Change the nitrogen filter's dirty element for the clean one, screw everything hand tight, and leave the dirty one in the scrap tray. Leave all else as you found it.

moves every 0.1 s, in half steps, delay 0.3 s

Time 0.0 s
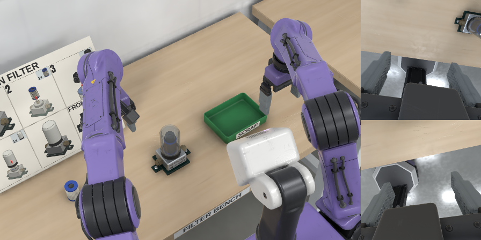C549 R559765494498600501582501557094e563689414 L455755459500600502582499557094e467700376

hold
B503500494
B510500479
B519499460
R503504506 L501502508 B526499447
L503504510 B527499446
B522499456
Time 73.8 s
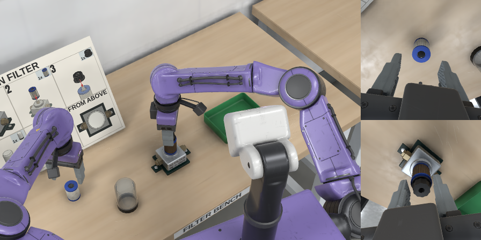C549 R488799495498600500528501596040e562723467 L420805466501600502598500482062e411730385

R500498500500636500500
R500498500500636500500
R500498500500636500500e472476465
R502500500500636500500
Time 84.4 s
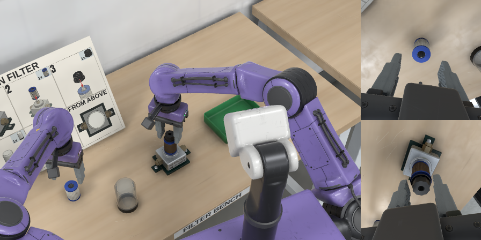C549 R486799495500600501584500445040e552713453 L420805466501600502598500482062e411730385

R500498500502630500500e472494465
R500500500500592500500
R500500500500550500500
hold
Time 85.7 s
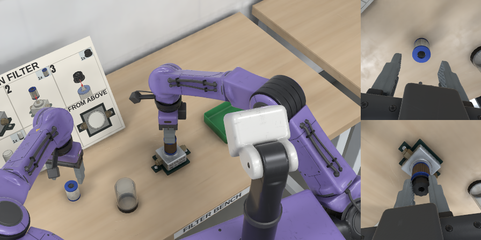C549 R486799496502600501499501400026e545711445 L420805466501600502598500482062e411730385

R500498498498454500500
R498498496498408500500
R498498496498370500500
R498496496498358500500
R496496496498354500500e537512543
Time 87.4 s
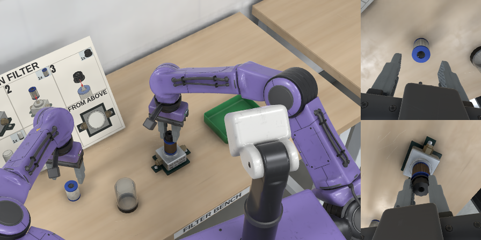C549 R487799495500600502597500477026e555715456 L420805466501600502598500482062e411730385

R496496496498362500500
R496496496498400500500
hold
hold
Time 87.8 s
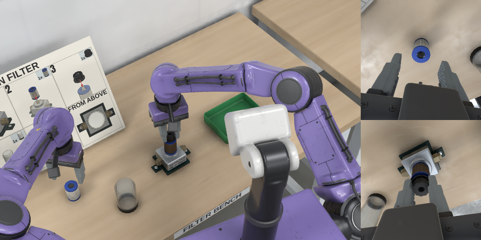C549 R488799495499600501585500553026e560719463 L420805466501600502598500482062e411730385

hold
hold
R496496496500454502500
R496496496500408502500e518524522
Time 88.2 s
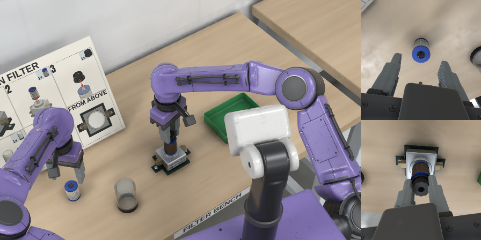C549 R488799495499600500563500578026e561721465 L420805466501600502598500482062e411730385

R496496496500370500500
R496496496500358500500
R496496496498354500500e519542528
R496496496498362500500
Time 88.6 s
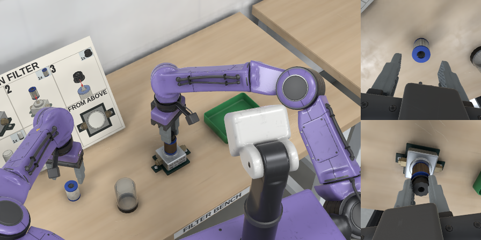C549 R488799495499600500538500593026e563724467 L420805466501600502598500482062e411730385

R496496496498400502500
hold
R496496496500480502500
hold
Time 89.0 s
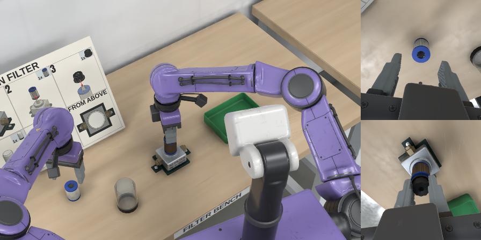C549 R488799496500600499460501592026e565730471 L420805466501600502598500482062e411730385

hold
hold
R496496496498454500500e505518510
R496496496498408500500
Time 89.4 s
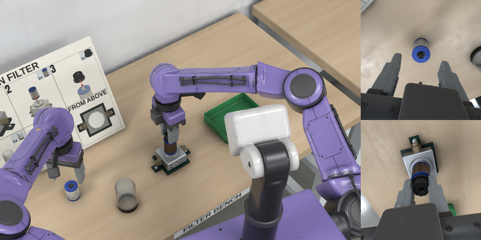C549 R488799497500600499447501585026e566730471 L420805466501600502598500482062e411730385

R496496496498370500500
R496496496498358502500e510544517
R496496496498356502500
R496496496498362500500e508546515
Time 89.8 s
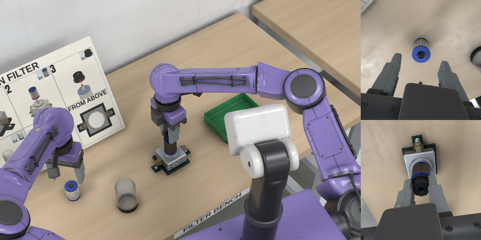C549 R488799497500600499425501566026e567734473 L420805466501600502598500482062e411730385

R496496496500400500500
R496496496500444500500
hold
hold
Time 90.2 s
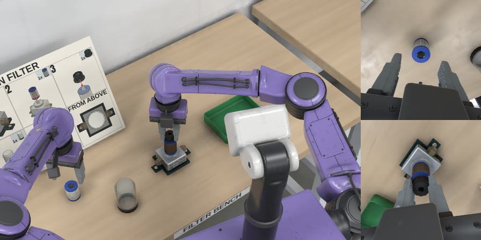C549 R487799497501600499400501492026e568740476 L420805466501600502598500482062e411730385

hold
hold
R496496496498464500500
R496496496498426500500
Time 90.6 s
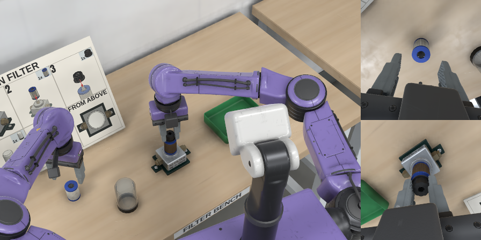C549 R487799497502600499403501477026e568741476 L420805466501600502598500482062e411730385

R496496496498396500500e501532506
R496494496500386502500
R496494496500384502500
R496494496500382502500e499536506
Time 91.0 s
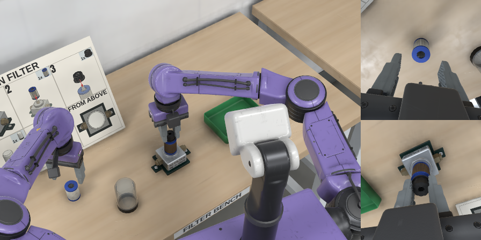C549 R487799497502600499414501448026e568743477 L420805466501600502598500482062e411730385

R496494496500382500500
R496494496498390500500
R496494496498420500500
hold
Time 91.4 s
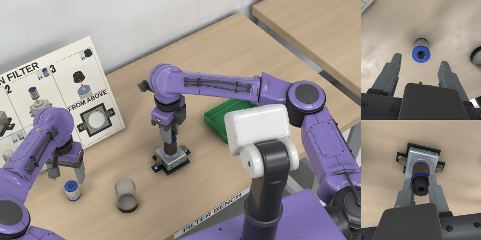C549 R486799497502600501464501407026e569749478 L420805466501600502598500482062e411730385

hold
hold
R496494496500498502500
hold
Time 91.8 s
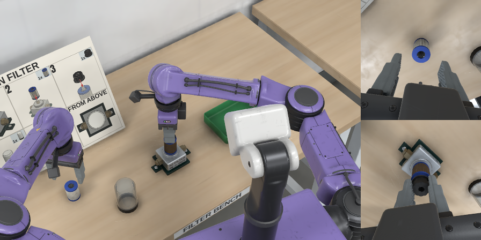C549 R486799496502600501498501400026e568752478 L420805466501600502598500482062e411730385

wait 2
R496498496500500502514
hold
R496500496
hold
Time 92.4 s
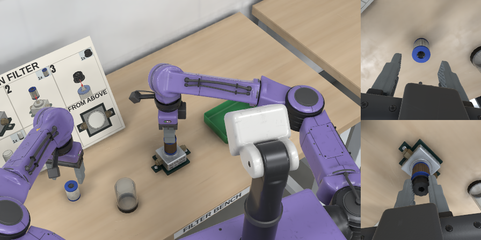C549 R486799496502600501499501400027e568752478 L420805466501600502598500482062e411730385

hold
R500500500500508500500
R500500500500544500500e500492498
R500498500500586500500
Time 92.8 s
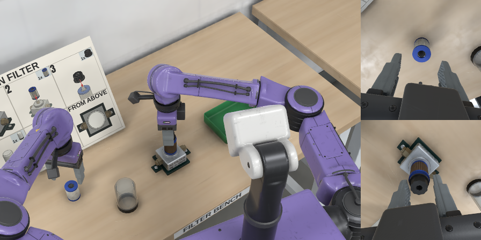C549 R485799496501600501499501400040e568752478 L420805465501600502598500482062e411730385

R500500500500618500500e502472496
R500498500500632500500
R502500500500636500500
R502500500500636500500e501462494
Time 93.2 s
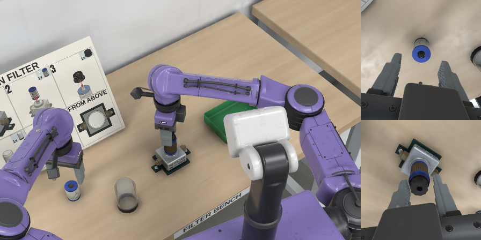C549 R485799496502600500462501407040e568749477 L420805465501600502598499482062e411731385

R502498500500636500500
R500498500500636500500
R500500500500638500500e497462488
R500500500500638500500
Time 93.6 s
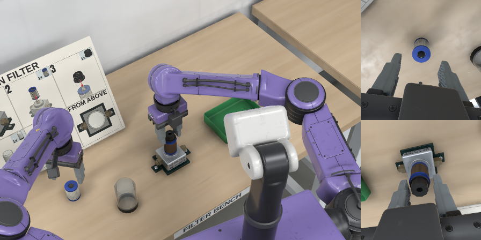C549 R486799497502600499408501461040e568743476 L420805466501600502598500482062e411730385

R500500500500636500500
R500498500500636500500e492460485
R502498500500636500500
R502498500500638500500
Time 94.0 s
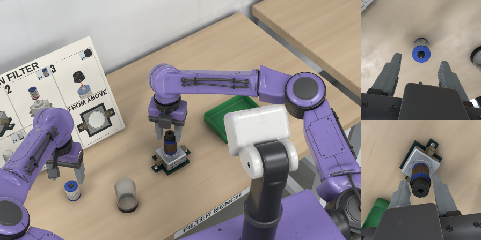C549 R487799497500600498407501537040e567736474 L420805466501600502598500482062e411730385

R500500500500636500500e488462479
R500500500500636500500
R500498500500636500500
R500498500500638500500e483464474
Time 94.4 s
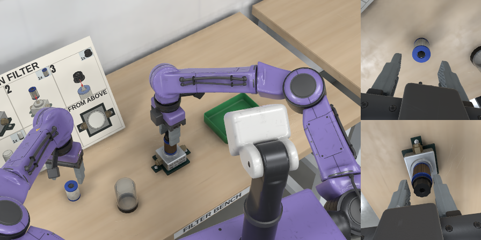C549 R488799496499600499461501592040e566729471 L420805466501600502598500482062e411730385

R502498500500638500500
R502500500500636500500
R502500500500636500500e479468468
R500498500500636500500
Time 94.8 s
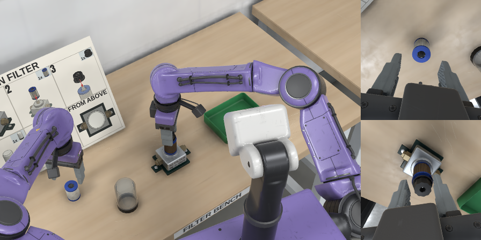C549 R488799495498600500538501593040e563723467 L420805465501600502598500482062e411730385

R500498500500636500500
R500498500500636500500e474474464
R502500500500636500500
R502500500500636500500
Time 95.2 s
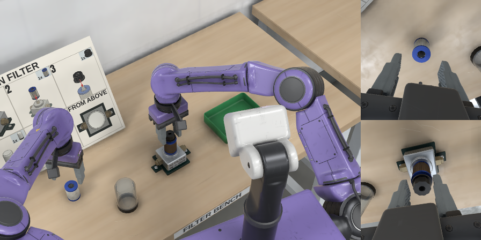C549 R487799494499600501592501539040e559718461 L420805466501600502598500482062e411730385

R500498500500636500500e470478463
R500498500500636500500
R500498500500638500500
R500500500500638500500
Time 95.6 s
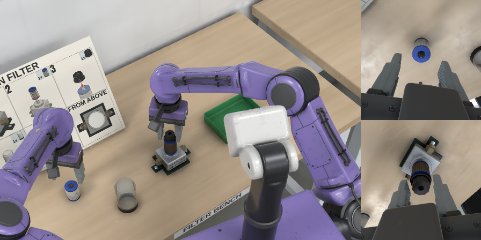C549 R486799494500600501593501463040e554714455 L420805466501600502598500482062e411730385

R500500500500636500500e470492463
R500500500502628500500
R502500500500592500500
R502500500500550500500
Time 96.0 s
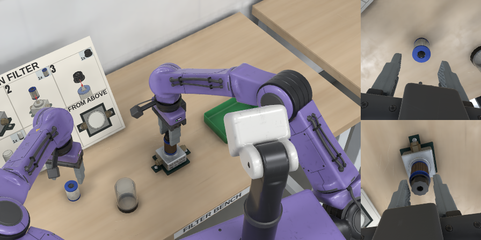C549 R486799495501600501539500408040e548711448 L420805466501600502598500482062e411730385

R502500500500518500500
R500500500
hold
hold
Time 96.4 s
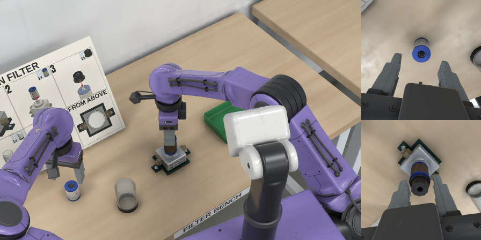C549 R486799496501600500499501400040e546711445 L420805465501600502598500482062e411730385

R500500500500500500460
hold
hold
hold
hold
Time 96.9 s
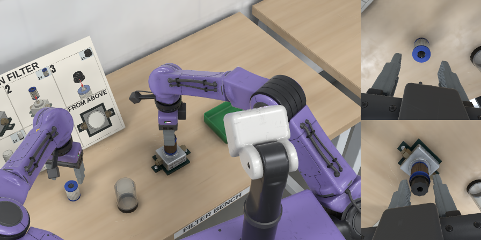C549 R486799496502600501499501400026e546711445 L420805466501600502598500482062e411730385

hold
R498498496498454500500
R498498496500408500500
R495496494500370500500e532506539
R495496494498366500500
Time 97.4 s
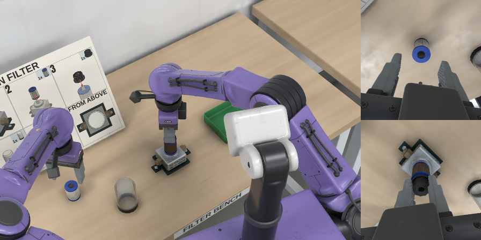C549 R486799496502600501499501400026e546711445 L420805466501600502598500482062e411730385

R495496494498402500500
R496496496498446500500
hold
hold
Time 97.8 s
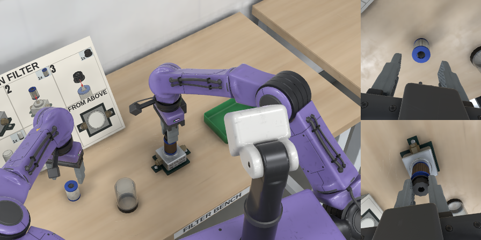C549 R486798495501600502561501421026e551712451 L420805466501600502598500482062e411730385

hold
hold
R495500494498452502500
R495500494498406502500
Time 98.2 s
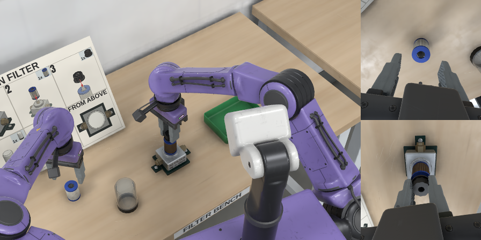C549 R486798495501600502572500431026e551712452 L420805466501600502598500482062e411730385

R495500494498370502500
R495500494498358502500e535522543
R495498494498356500500
R495498494498362500500
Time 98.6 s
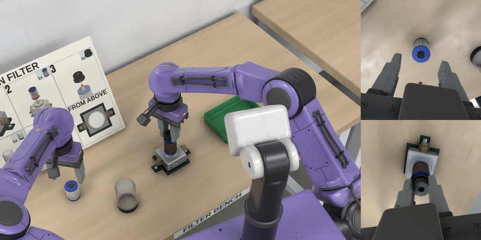C549 R486798495500600502593500464026e553713455 L420805466501600502598500482062e411730385

R495498494498400500500
hold
hold
hold
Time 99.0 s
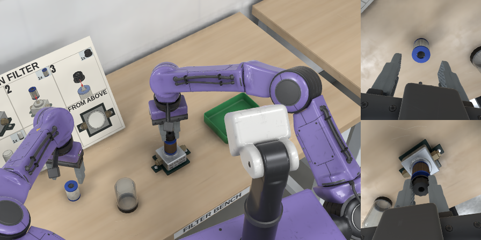C549 R487798495500600502593500538026e558717461 L420805466501600502598500482062e411730385

hold
R496498496498452502500e514514519
R496498496498406502500
R495498494498370502500
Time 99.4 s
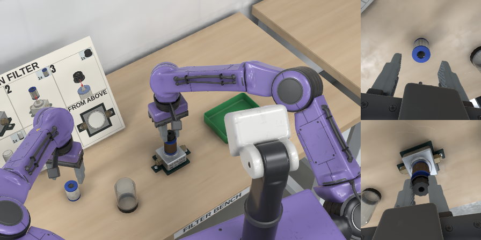C549 R487798495500600501589500545026e558718461 L420805466501600502598500482062e411730385

R495500494498358502500e526538534
R498500496500356500500
R498500496500362500500e523544532
R498500496498400500500
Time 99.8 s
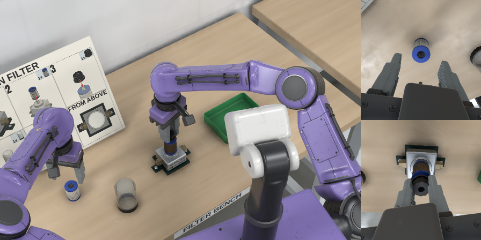C549 R488798495499600500548500588026e562721466 L420805466501600502598500482062e411730385

R498498496498444502500
hold
hold
hold
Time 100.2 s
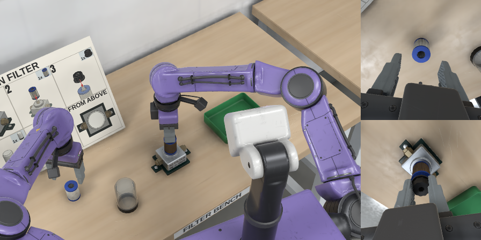C549 R488798496499600499488501599026e565727470 L420805466501600502598500482062e411730385

hold
R498488496
R498478496
R498468496
R502466498500502500500
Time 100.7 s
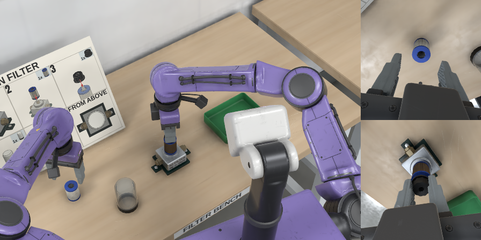C549 R488798496499600499485500599026e565727470 L420805466501600502598500482062e411730385

R516470494500512500500
R535476492500524500500
R559496486500534498500
R575516482500538498500
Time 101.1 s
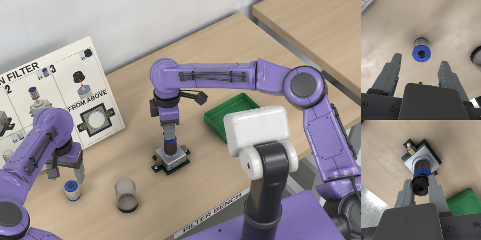C549 R488793495498600499487501599026e566725469 L420805465501600502598500482062e411730385

R584534479498540498500e572480501
R587540481498542500500
R587542481498542500500
R585542481500542500500
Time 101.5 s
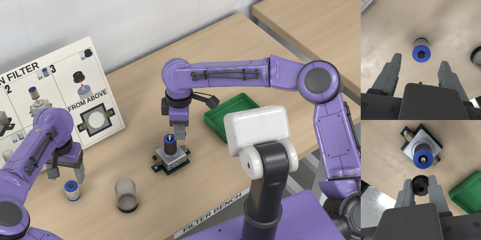C549 R499794492498600500507500600026e576720468 L420805465501600502598499482062e411730385

R584542477500542498500e567488491
R582542478500542498500
R569548483500538498500
R551556487500534500500
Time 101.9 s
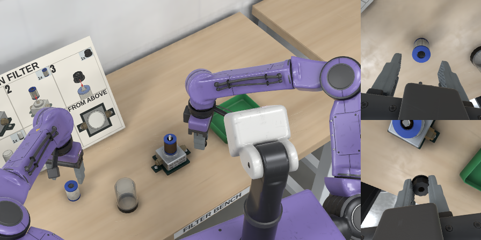C549 R513801489498600500531501595026e588717467 L420805466501600502598499482062e411730385

R537564490500532500500
R529566491500530500500e505512510
R519560494
R512552497500510500500
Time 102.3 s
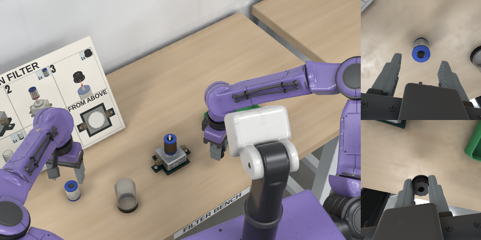C549 R523810486498600500550500586026e594717466 L420805466501600502598500482062e411730385

R504546500
R500542500
R498532500
R500522500
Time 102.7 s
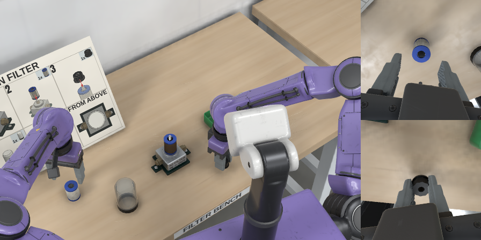C549 R525819485499600500558501581026e593719468 L420805466501600502598500482062e411730385

R502512500
R502510500
R500508500
R498508500
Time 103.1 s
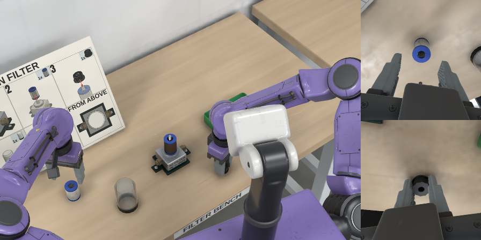C549 R525824485499600501558500582026e591721470 L420805466501600502598500482062e411730385

R498506500
hold
hold
hold
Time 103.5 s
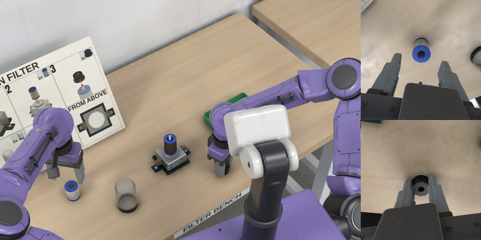C549 R525825485499600501558500582026e590722470 L420805466501600502598500482062e411730385

R500502500500500500517
R500500498
hold
hold
hold
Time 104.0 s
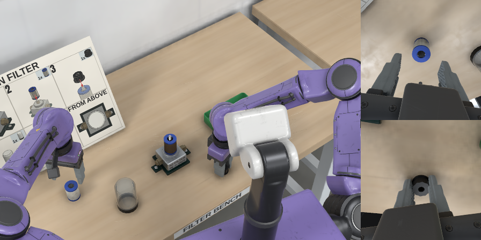C549 R525825485498600501558501581043e590722470 L420805466501600502598500482062e411730385

R500496500500500500507
R500480500
R498458500500500500507e517488490
R498442500
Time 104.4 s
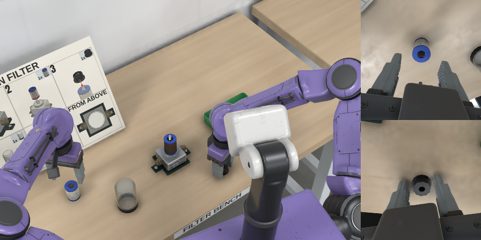C549 R525825485498600501558500582050e590721470 L420805465501600502598500482062e411730385

R500440500
R500456500
hold
hold
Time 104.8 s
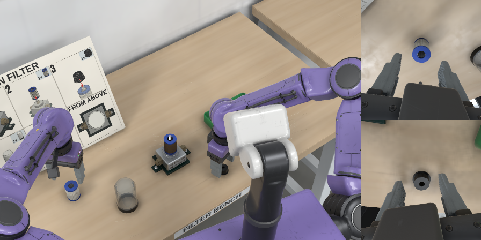C549 R525818485498600501558500581057e593719468 L420805466501600502598500482062e411730385

hold
hold
hold
R484476502500494500500
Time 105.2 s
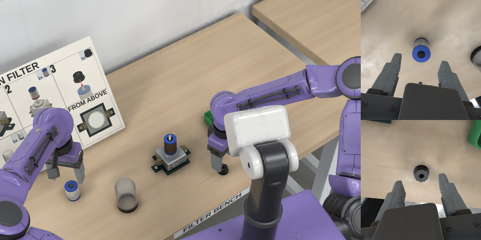C549 R525814485498600501558500582057e594718467 L420805466501600502598500482062e411730385

R469450507500488500500
R453430511500482500500
R447426511500478500500
R437438514500478500500e462500502
R430452519500478500500
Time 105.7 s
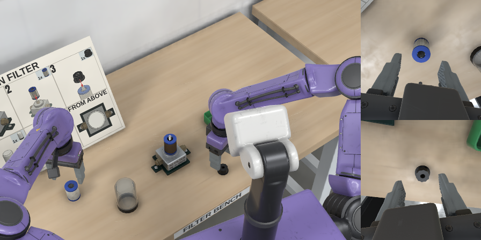C549 R522810486498600501555501584057e592716466 L420805466501600502598500482062e411730385

R422464522500478500500
R416468521500478500500
R414468521500478500500
R411470519500478500500
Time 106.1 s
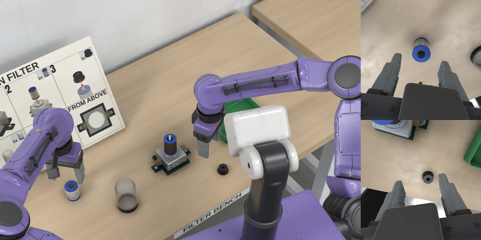C549 R512800489498600500544500590057e584716467 L420805465501600502598500482062e411730385

R412490521500480502500
R414512521500484502500
R437528514
R467532509e467530507
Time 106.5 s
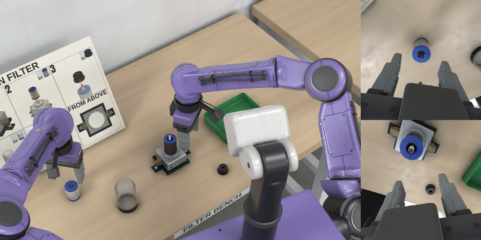C549 R498794492499600500532501595057e571719467 L420805465501600502598500482062e411730385

R490532503
R500530502
hold
hold
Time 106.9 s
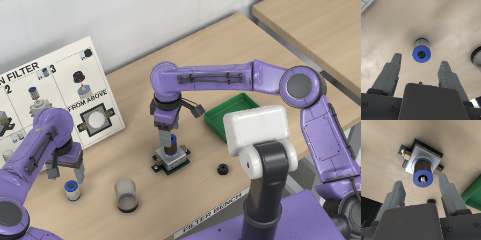C549 R488798495499600499527501596057e563725468 L420805466501600502598500482062e411730385

R500504500
hold
hold
hold
